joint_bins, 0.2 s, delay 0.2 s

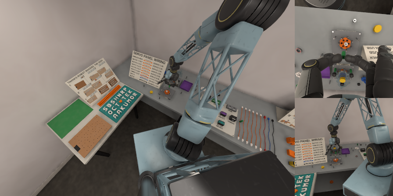R joints 41 31 26 120 -26 34 -40, 587 -182 140, 1 -1 -100, 72 70 0, 6, tips 0 -17 158, 30 108 170, 0 12 160, -30 95 176. Torso joints 502. Base. Camera 9 186 871, 54 -13 -83, -24 -97 0

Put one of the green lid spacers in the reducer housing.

118 134 123 128 123 122 135 0 128 128 128 128 128 128 128 128 128 128 128 128 128 128 128 128
